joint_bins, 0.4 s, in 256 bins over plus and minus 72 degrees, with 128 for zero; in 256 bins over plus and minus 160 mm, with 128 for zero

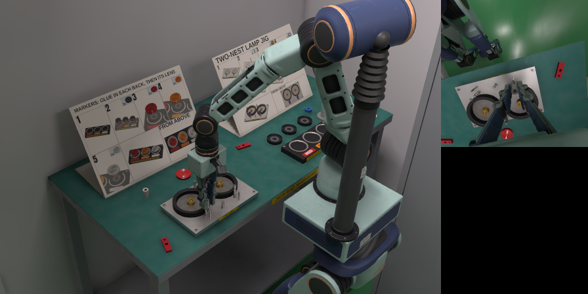R joints -76 16 -29 124 12 42 39, 277 291 968, 0 0 -100, -1 100 0, 17. Torso joints 372. Base. Camera -610 1094 2055, 58 -56 -60, -69 -72 1

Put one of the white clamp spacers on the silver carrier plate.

132 134 132 131 134 119 123 14 128 128 128 128
